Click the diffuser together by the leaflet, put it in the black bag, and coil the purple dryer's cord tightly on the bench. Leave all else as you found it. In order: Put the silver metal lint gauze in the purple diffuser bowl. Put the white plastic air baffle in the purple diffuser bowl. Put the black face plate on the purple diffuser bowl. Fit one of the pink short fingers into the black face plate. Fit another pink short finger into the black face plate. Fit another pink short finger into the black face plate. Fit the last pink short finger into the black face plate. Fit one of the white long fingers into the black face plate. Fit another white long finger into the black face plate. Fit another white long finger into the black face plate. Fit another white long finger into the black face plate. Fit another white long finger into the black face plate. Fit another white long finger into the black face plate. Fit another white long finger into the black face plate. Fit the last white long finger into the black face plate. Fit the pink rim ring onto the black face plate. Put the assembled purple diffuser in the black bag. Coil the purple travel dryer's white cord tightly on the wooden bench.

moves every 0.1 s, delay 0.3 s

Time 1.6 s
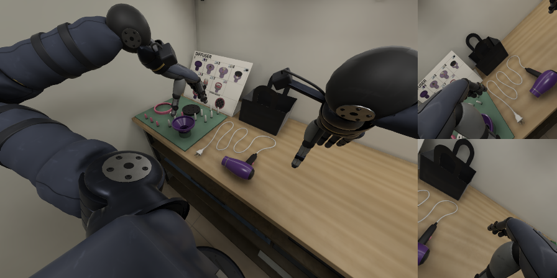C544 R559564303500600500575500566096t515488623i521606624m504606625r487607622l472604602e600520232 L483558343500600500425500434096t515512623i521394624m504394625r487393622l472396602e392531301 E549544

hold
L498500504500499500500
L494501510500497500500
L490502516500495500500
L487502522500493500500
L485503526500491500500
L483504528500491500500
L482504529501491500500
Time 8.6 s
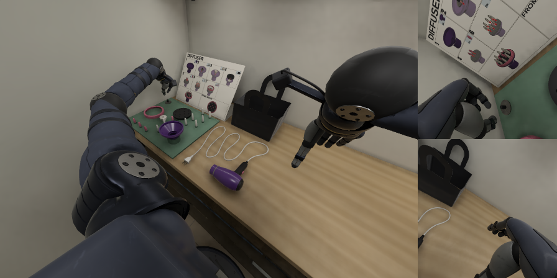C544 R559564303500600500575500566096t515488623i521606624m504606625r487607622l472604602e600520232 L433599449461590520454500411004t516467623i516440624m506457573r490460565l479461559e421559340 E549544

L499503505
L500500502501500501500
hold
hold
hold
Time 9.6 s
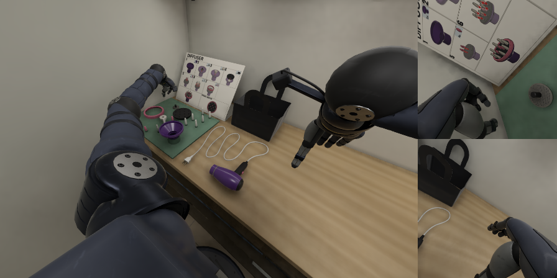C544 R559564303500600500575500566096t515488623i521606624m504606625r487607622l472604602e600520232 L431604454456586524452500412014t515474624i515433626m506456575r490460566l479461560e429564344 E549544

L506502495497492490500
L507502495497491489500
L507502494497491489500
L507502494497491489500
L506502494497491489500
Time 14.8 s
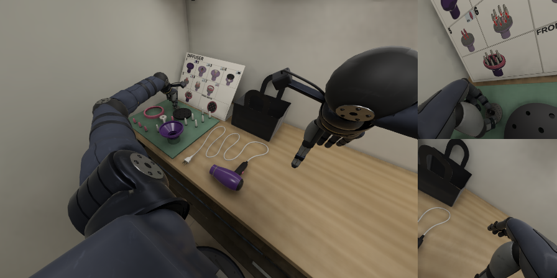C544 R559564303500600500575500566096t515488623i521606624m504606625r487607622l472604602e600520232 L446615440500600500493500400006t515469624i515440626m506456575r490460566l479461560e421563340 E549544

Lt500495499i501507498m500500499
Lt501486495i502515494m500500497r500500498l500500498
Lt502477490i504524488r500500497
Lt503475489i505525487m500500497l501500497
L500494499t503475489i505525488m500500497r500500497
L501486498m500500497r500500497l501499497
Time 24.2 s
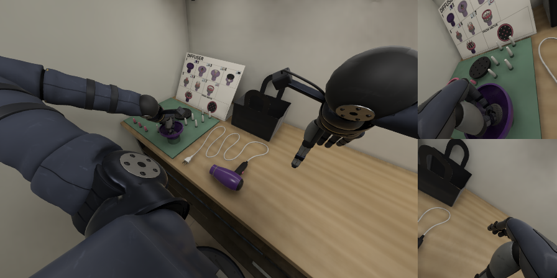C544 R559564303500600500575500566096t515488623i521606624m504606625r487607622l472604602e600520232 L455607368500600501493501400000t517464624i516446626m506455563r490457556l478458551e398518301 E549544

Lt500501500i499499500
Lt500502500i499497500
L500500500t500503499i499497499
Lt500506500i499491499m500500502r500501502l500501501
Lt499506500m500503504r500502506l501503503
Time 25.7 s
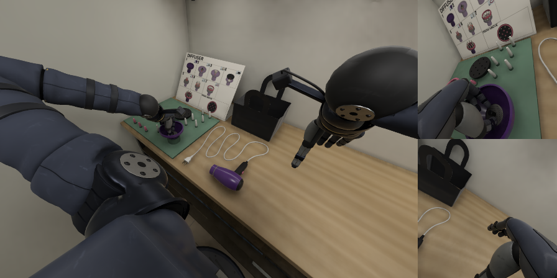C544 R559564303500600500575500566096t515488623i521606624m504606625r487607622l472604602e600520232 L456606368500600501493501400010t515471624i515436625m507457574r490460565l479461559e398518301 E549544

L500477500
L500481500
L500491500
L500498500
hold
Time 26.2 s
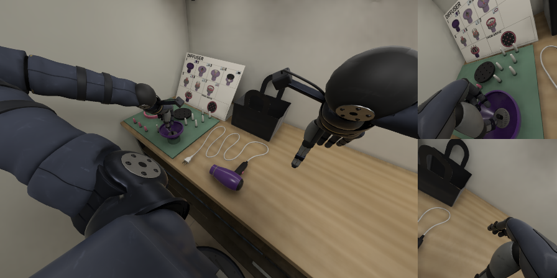C544 R559564303500600500575500566096t515488623i521606624m504606625r487607622l472604602e600520232 L456597369500600501493501400010t515471624i515436625m507457574r490460566l478461560e399513297 E549544

hold
L498497503500501500500t500509500i500491500
L495493508500503500500t500516500i500484500
L492490514500505500500
L489489519500505500500
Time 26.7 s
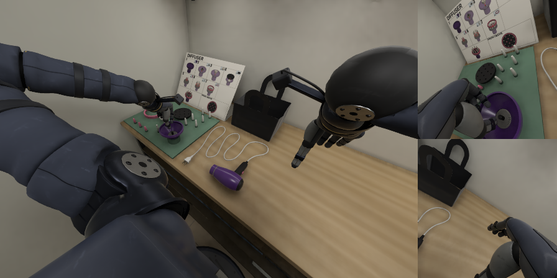C544 R559564303500600500575500566096t515488623i521606624m504606625r487607622l472604602e600520232 L456596369500600501493501400010t515471624i515435625m507457574r490460566l478461560e399511296 E549544

L488493521500506500500
L488499522500507500500
L487502523500507500500
L486503525500507500500
L487504526500507500500
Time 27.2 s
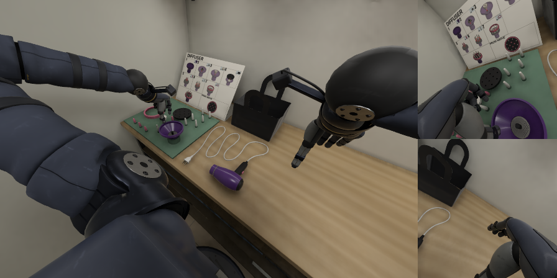C544 R559564303500600500575500566096t515488623i521606624m504606625r487607622l472604602e600520232 L451591377500600501485501401033t515487624i515420625m506457574r490460566l478461560e400509296 E549544

L487505526500507500500
L487505525500507500500
L486504525500507501500
L486504524500506501500
L486506523500506500500
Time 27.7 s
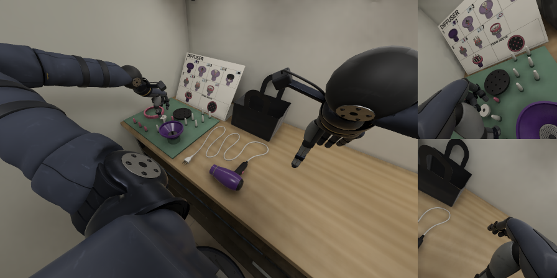C544 R559564303500600500575500566096t515488623i521606624m504606625r487607622l472604602e600520232 L443594392501600500470500405034t515487624i515420625m506457574r490460566l478461560e399516302 E549544

L488509520501507500500
L490512517501507500500
L492515512500506501500
L495517508500505501500
L498514504500504500500
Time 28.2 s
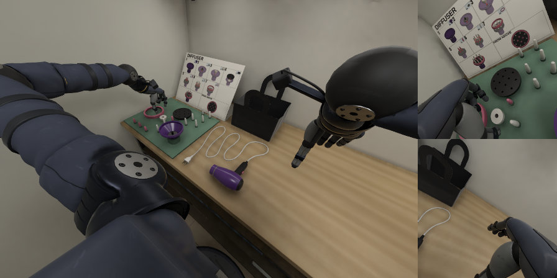C544 R559564303500600500575500566096t515488623i521606624m504606625r487607622l472604602e600520232 L436597404500600500458500409034t515487624i515420625m506457574r490460566l478461560e397529310 E549544

L499509502
L499504500
hold
hold
L500500500
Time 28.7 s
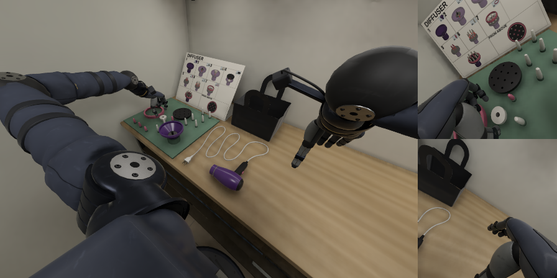C544 R559564303500600500575500566096t515488623i521606624m504606625r487607622l472604602e600520232 L434604407500600499452500412034t515487624i515420625m506457574r490460566l478461560e398535314 E549544

L500500500500501500500
L500502500
L500505500
L500507500
L501509500
L501511500
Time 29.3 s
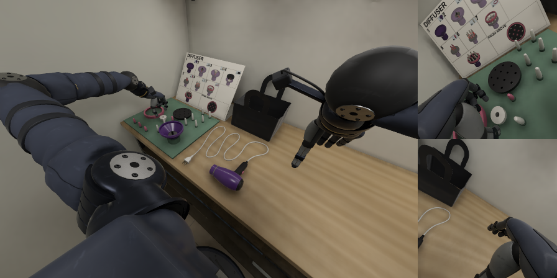C544 R559564303500600500575500566096t515488623i521606624m504606625r487607622l472604602e600520232 L434605407500600499451500413034t515487624i515420625m506457574r490460566l478461560e398536314 E549544

L501511501501500501500
L501509501
L501509500
L500507500
L499504500
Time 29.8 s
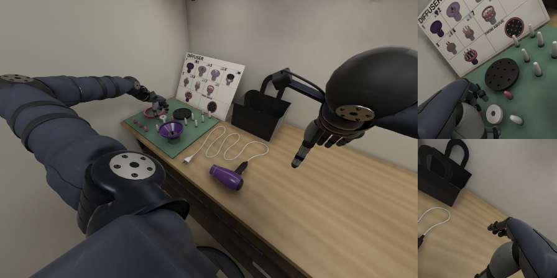C544 R559564303500600500575500566096t515488623i521606624m504606625r487607622l472604602e600520232 L434610407500600500451500413034t515487624i515420625m506457574r490460566l478461560e398537316 E549544

hold
L500500500
hold
hold
L500500500t500494500i500505500
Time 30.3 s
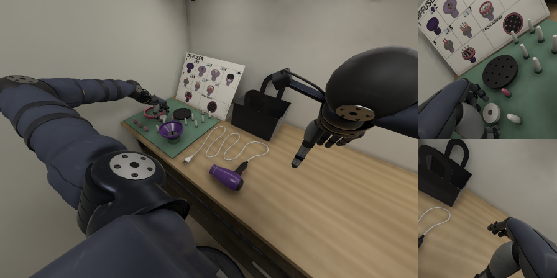C544 R559564303500600500575500566096t515488623i521606624m504606625r487607622l472604602e600520232 L434613408499600500451500413034t515487624i515420625m506457574r490460566l478461560e398538316 E549544

L500501500
Li500505500
Lt500496500i500505500
Li500505500
Lt500497500i500505500
Lt500497500i500505500
Lt500496500i500505500
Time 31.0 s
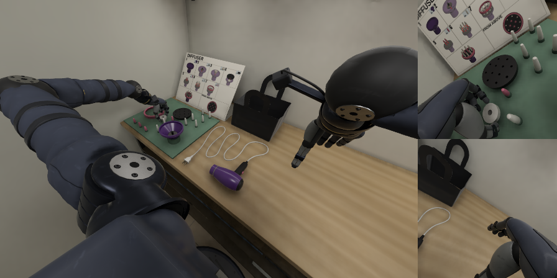C544 R559564303500600500575500566096t515488623i521606624m504606625r487607622l472604602e600520232 L434614408499600500451500413025t515481624i515426625m506457574r490460566l478461560e399538317 E549544

L500499500i500505499
L500493500t501487498i502513497m500500497r500499498l500500498
L500486500t502479495i503520494r500500497l501500497
L500479499t502477494i503521494m500500497r500500497
L500474499t502476493i503523493m500500497r500500497l501499497
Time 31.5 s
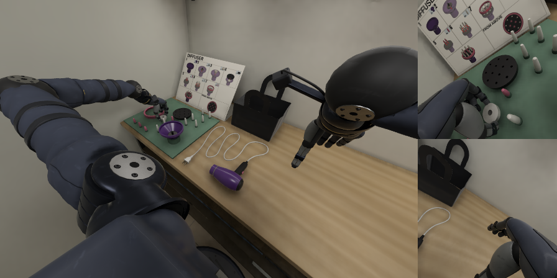C544 R559564303500600500575500566096t515488623i521606624m504606625r487607622l472604602e600520232 L434613408499600500451500413020t515479624i515431625m506457574r490460566l478461559e399538317 E549544

L500470500m500500497r500500497
L500469499m500500497r500500497l500500498
L502471496m500500497r500500497l500500498
L505474492
L508482486m500500497r500499497l500499498
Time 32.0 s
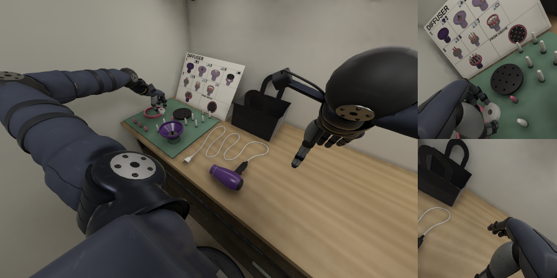C544 R559564303500600500575500566096t515488623i521606624m504606625r487607622l472604602e600520232 L434600408499600500451500413018t516477624i516431626m507456569r490460561l479460555e398535314 E549544

L510489481
L513495477
L514498474t502478494m500499498r500499499l500499499
L515499471
L516498470
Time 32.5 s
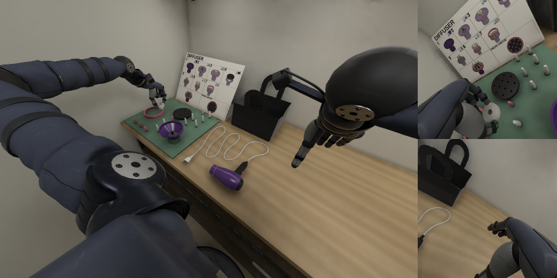C544 R559564303500600500575500566096t515488623i521606624m504606625r487607622l472604602e600520232 L438590401499600501451500413018t515477624i516431626m507456565r490459557l479459552e396530308 E549544

L517499471m500499499r499499499l500500499
L517499472499500499500
L516499472
L515498471e503482484
L515499472e504482486
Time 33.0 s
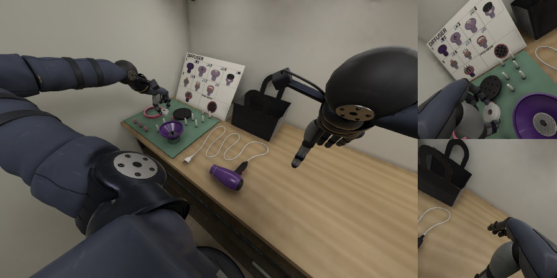C544 R559564303500600500575500566096t515488623i521606624m504606625r487607622l472604602e600520232 L447589385499600501451500413019t515477624i516431626m507455563r490458556l478458551e395522299 E549544

L514501475500500500500e503487489
L511506481
L506511488
L503512494
L501510497
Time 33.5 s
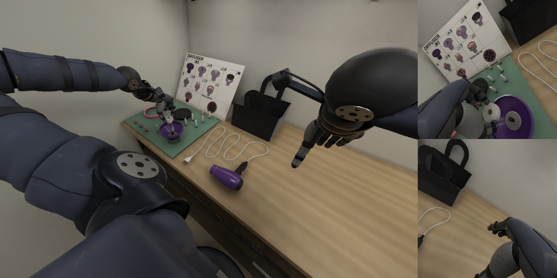C544 R559565303500600500575500566096t515488623i521606624m504606625r487607622l472604602e600520232 L455590371500600500451500413019t515477624i516431626m507455562r490458556l478458551e396514292 E549544

L501506499
hold
L500500500
hold
hold
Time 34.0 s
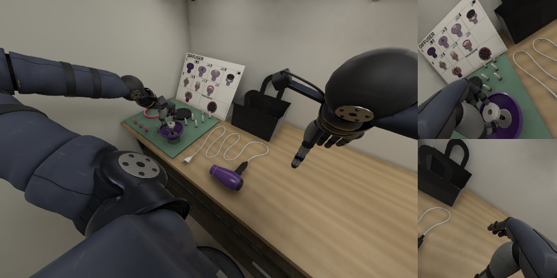C544 R559565303500600500575500566096t515488623i521606624m504606625r487607622l472604602e600520232 L456594368500600500451500413019t515477624i516431626m507455562r490458556l478458551e397513292 E549544

L500501499
L500502499
L500504499
L499505499
L499506499
L499506500
L499505500
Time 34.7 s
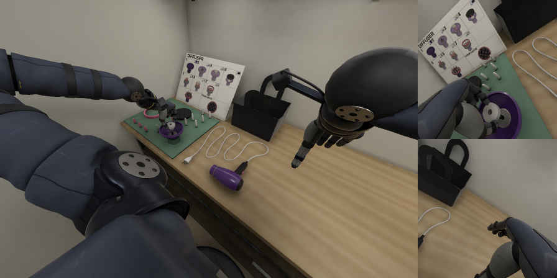C544 R559565303500600500575500566096t515488623i521606624m504606625r487607622l472604602e600520232 L456596368500600500451500413019t515477624i516431626m507455562r490458556l478458551e397513292 E549544

hold
Lt503478494r500499500
hold
L500500500
hold
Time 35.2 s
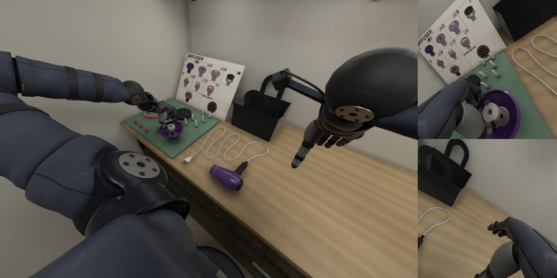C544 R559565303500600500575500566096t515488623i521606624m504606625r487607622l472604602e600520232 L455598368500600500451500413019t515477624i516431626m507455562r490458556l478458551e397513293 E549544

hold
L500502499
L500503499
L500503500
L500503500
L500503500
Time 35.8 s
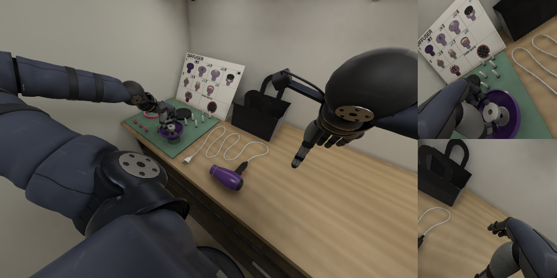C544 R559565303500600500575500566096t515488623i521606624m504606625r487607622l472604602e600520232 L455599368500600500451500413019t516477624i516431626m507455562r490457556l478458551e397513293 E549544

L500503500
L500503500
L500504500
L500504500
L500504500
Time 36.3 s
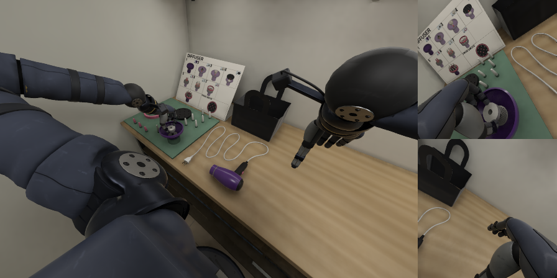C544 R559565303500600500575500566096t515488623i521606624m504606625r487607622l472604602e600520232 L455600368500600500451500413019t516477624i516431626m507455562r490457556l478458551e397514294 E549544

L500503499
L500503499
L500503500
L500503500
L500503500
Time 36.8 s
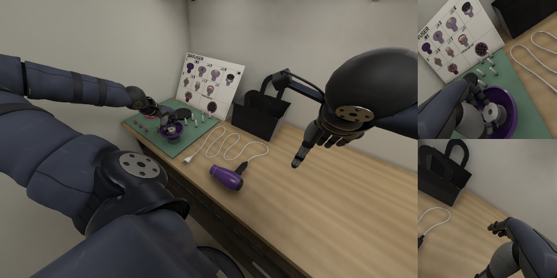C544 R559565303500600500575500566096t515488623i521606624m504606625r487607622l472604602e600520232 L455602368500600500451500413019t517477624i516431626m507455562r490457556l478458551e397514295 E549544

L500503500
L500504500
L500504500
hold
L499504500
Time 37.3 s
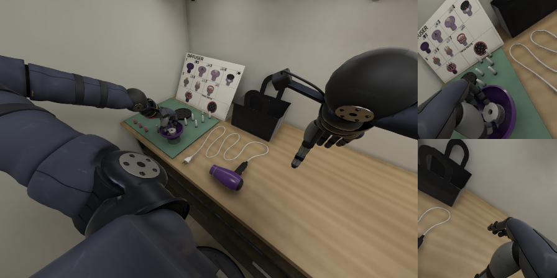C544 R559565303500600500575500566096t515488623i521606624m504606625r487607622l472604602e600520232 L455604368500600500451500413019t517477624i516431626m507455562r490457556l478458551e397515296 E549544

L499505500
L499505500
L499506500
hold
L499507500
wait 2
L500501501500500500500
hold
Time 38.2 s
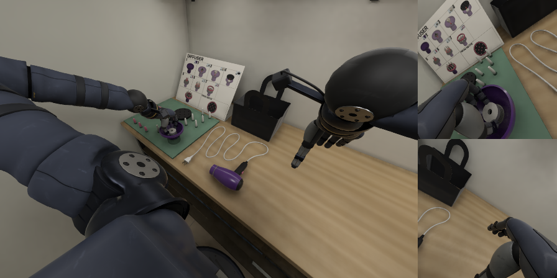C544 R559565303500600500575500566096t515488623i521606624m504606625r487607622l472604602e600520232 L455605369500600501451501413019t517477624i516431625m507455562r490457556l478458551e397516297 E549544

hold
hold
hold
hold
L499501501
L499500501t500477494
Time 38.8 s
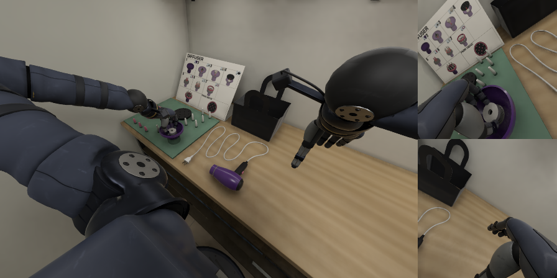C544 R559564303500600500575500566096t515488623i521606624m504606625r487607622l472604602e600520232 L456604368500600501451501413019t517477624i516432625m507455562r490457556l478458551e397516297 E549544

L500499501
L500498501
L500498500
L500498500
hold
Lt503477493
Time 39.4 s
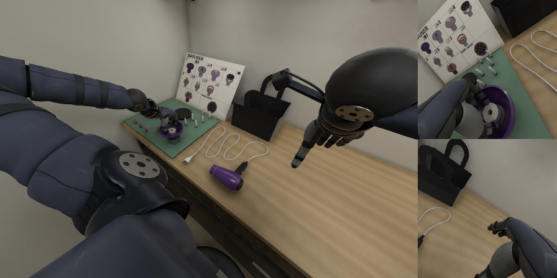C544 R559565303500600500575500566096t515488623i521606624m504606625r487607622l472604602e600520232 L456604368500600501451501413019t515477624i516432626m507455562r490457556l478458551e397515296 E549544

hold
hold
hold
L500500499t502485497i501515496
L500501498t500496499i500504499
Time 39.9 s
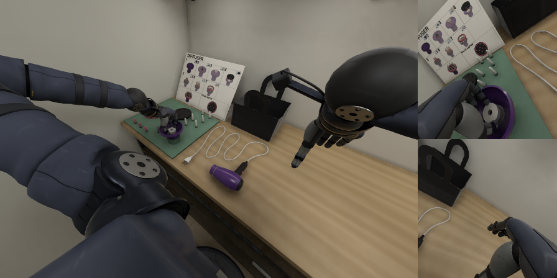C544 R559565303500600500575500566096t515488623i521606624m504606625r487607622l472604602e600520232 L456604369500600501451501413019t515477624i516432626m507455562r490457556l478458551e397515296 E549544

Lt499501500i500499500
Lt500502500i501498500
Lt500503500i501497500
Lt500505500i500495500m500500501r500501501l500500501
L501497500i499495500m500501505r500502503l500502504
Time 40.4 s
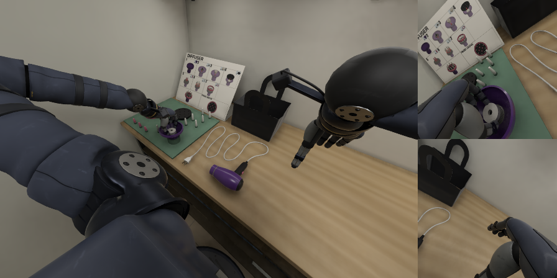C544 R559565303500600500575500566096t515488623i521606624m504606625r487607622l472604602e600520232 L456604368500600501451501413021t516478624i516430626m507455562r490457556l478458551e397515296 E549544

L501494500t500502500m500502507r501503505l500501503
L500489500m500502507r500501506l501502505
L500484500t500499500m500500506l501500503
L501479499m500500505r500500502l500500503
L501477499r500500502l500500502
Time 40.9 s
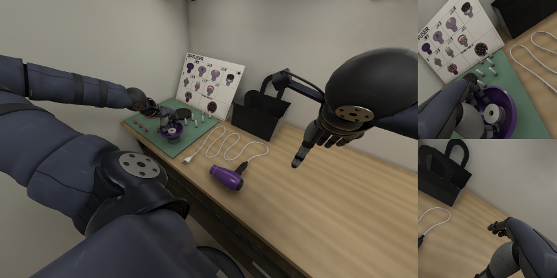C544 R559565303500600500575500566096t515488623i521606624m504606625r487607622l472604602e600520232 L456603368500600501451501413029t515484624i516424626m507456567r490459559l478460554e397515295 E549544

L501485499r500500502
L500495500r500500502l501500501
Lr500500502l501500501
hold
L500500500
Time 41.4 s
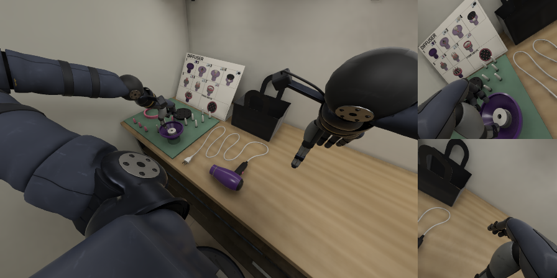C544 R559565303500600500575500566096t515488623i521606624m504606625r487607622l472604602e600520232 L456593368500600501451501413027t515483624i515424626m507457574r490459564l478460558e397512291 E549544

L500497504500499500500l500501501
L501493510500498500500
L501492518500496500500
L501492524500495500500
L502496527500494500500
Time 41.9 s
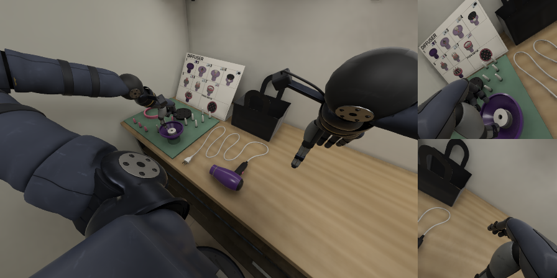C544 R559565303500600500575500566096t515488623i521606624m504606625r487607622l472604602e600520232 L456593368500600501452501412027t515483624i515424626m507457574r490459566l479460559e397512291 E549544

L502499529500494500500
L502500531500494500500
L501500532500494500500
L501501531500494500500
L501502530500494500500
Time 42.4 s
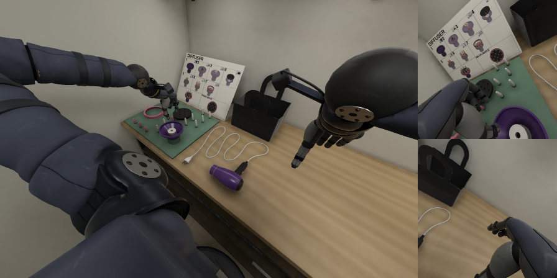C544 R559565303500600500575500566096t515488623i521606624m504606625r487607622l472604602e600520232 L457590382500600500460500408027t515483624i515424626m507457574r490459566l479461560e400513301 E549544

L502502531501494500500
L502501531501494501500
L502500531500494500500
L502501531500493500500
L502502529501494500500
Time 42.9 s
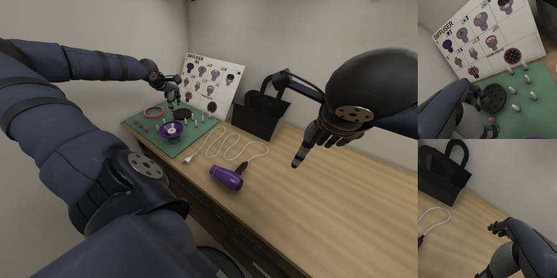C544 R559565303500600500575500566096t515488623i521606624m504606625r487607622l472604602e600520232 L457591399500600500471500404027t515483624i515424626m507457574r490459566l479461560e404519314 E549544

L502505525501494500500
L501510521501494500500
L501514517500495501500
L501513511
L501510506501498500500
